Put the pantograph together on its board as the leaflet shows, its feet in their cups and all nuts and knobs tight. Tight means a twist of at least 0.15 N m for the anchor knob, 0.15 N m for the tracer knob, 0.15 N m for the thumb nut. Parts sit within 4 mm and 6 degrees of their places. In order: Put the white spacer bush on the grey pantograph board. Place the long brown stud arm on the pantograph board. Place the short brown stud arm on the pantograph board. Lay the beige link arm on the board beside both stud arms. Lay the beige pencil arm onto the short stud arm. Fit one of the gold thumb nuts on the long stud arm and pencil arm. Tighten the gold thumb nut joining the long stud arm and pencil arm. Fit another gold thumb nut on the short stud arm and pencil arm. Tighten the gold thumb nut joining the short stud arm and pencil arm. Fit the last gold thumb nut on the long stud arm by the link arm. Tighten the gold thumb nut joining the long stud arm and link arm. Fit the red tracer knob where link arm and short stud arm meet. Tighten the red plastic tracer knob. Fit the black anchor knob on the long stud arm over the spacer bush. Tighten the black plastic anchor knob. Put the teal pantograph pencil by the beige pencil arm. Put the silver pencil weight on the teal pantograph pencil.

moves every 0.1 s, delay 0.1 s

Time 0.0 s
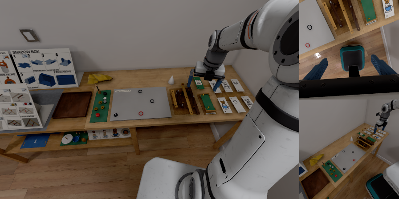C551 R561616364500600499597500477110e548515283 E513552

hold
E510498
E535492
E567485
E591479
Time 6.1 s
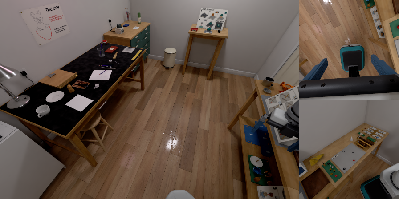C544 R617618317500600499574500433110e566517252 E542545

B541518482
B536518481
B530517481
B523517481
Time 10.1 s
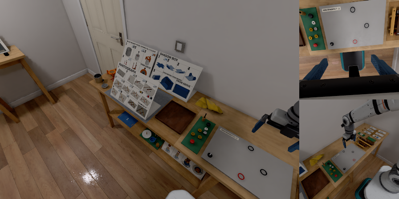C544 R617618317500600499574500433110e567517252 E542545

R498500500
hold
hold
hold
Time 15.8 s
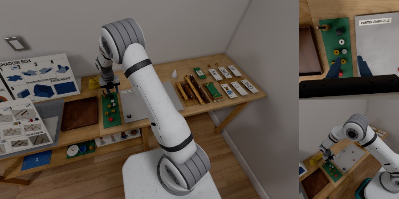C552 R438668392501600499597500525040e481549338 E486553

R487529505
R493525503
R497519502
R499512501
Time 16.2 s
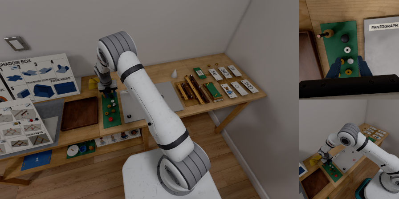C552 R433681394500600499597500525040e475559342 E486553

R499506501
R500502500
hold
hold
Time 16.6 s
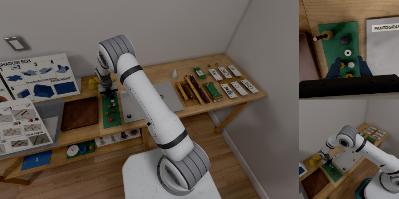C552 R432684395500600499597500525040e474562344 E486553

hold
R500502500
R499504501
R498508501
R498512501
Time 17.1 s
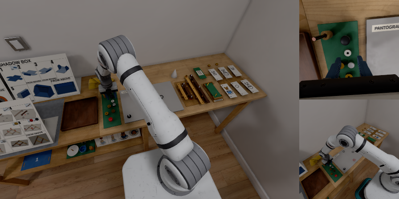C552 R432685395500600499597500525040e474562344 E486553

R498516501
R498518501
R498517501
R499513500501501500500
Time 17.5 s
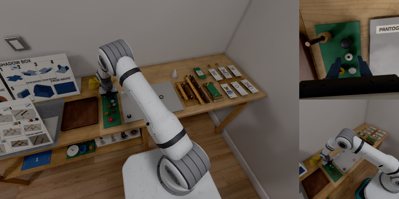C552 R431692395500600499597500525040e472567346 E486553

R500509500
R500505500
R500502500
hold
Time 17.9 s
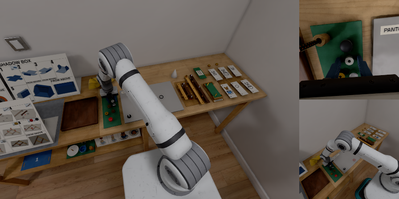C552 R431696396500600500597500524040e471570347 E486553

hold
R500500500500500500460
hold
hold
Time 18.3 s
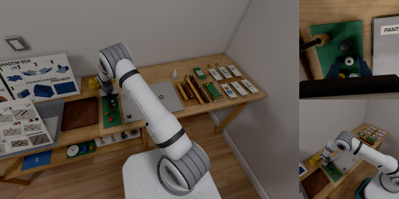C552 R431696396500600500597500524040e471570347 E486553

hold
hold
hold
hold
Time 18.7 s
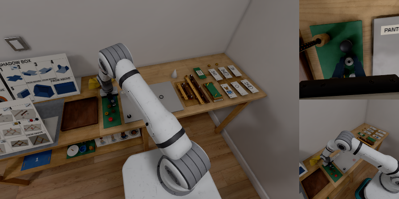C552 R431696396500600500597500524021e471570347 E486553

hold
R500496500
R500491500
R500485500
R501479500
R504472497
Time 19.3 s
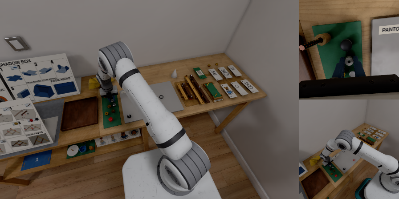C552 R431693396500600500597500524021e472568346 E486553

R508470493
R516479485499499499500
R523490478
R526497475
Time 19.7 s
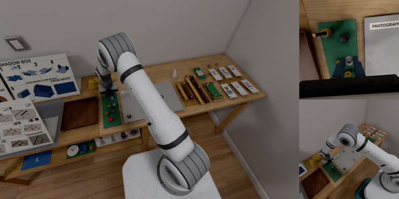C552 R434682393501600500597500525021e475558342 E486553

R527499474
R527500473
R527500473
R526500474
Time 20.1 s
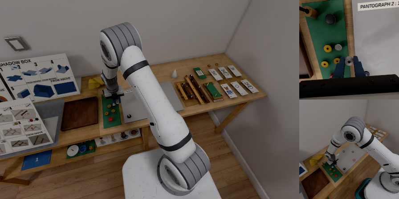C552 R446681382501600499597499525021e480550338 E486553

R526500474
R526500475
R525500476
R521501480
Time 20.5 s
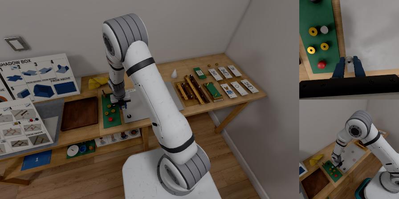C552 R457682370501600499597499525021e485543334 E486553

R516503484
R509505491
R503506497
R500504500
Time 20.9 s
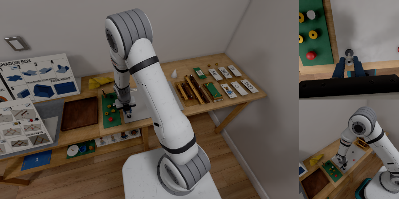C552 R464683364501600499597499525021e487541333 E486553

hold
hold
R500501500
R500503500
R500505500
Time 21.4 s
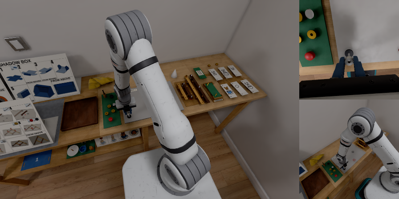C552 R464684364501600499597499525021e486542334 E486553

R500507500500500501500
R500506500
R500503500
hold
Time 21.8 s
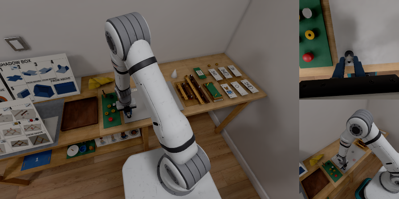C552 R464687364500600499597500525021e486543335 E486553

hold
R500500500
R500501500
R500502500
R500502499
R500503499
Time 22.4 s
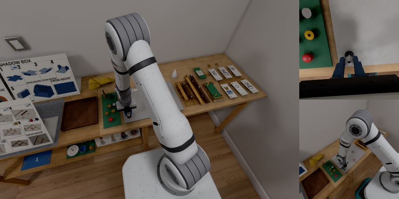C552 R464687364500600499597500525021e485544336 E486553

R500503500
R500503500
R500503500
R500503500
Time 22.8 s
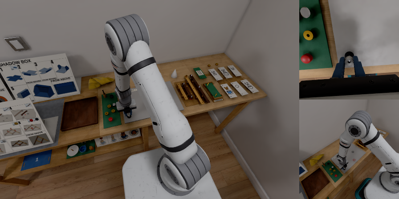C552 R464689364500600499597500525021e485545336 E486553

R500503500
R500503500
R500503500
R500503500
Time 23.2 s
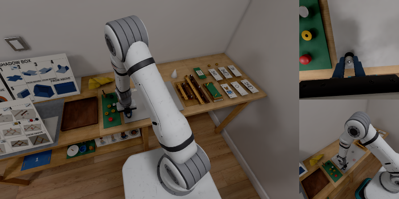C552 R464690364500600499597500525021e484546337 E486553

R500503500
R500503500
R500503500
R500503500
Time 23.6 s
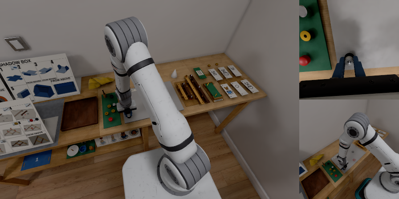C552 R464691364500600499597500525021e484547338 E486553

R501503500
R501503500
R500503499
R500503499
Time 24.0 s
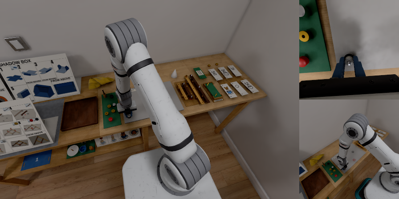C552 R464693364500600499597500525021e483548339 E486553

R500503500
R500503500
R500502500
R500500500
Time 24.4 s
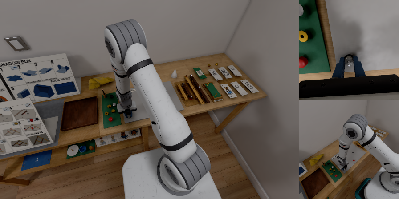C552 R464694364500600499597500525021e483549339 E486553

hold
hold
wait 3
R500500500500500500515
R500500500500500500511
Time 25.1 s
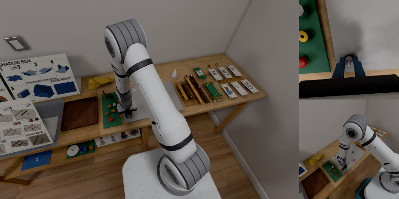C552 R464694364500600499597500525021e483549339 E486553

hold
hold
R500499500
R500495500
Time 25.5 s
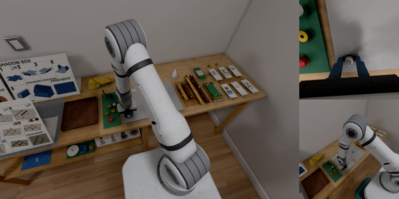C552 R464694364500600499597500525032e483549339 E486553

R500490499
R500483499
R502477501
R507471503
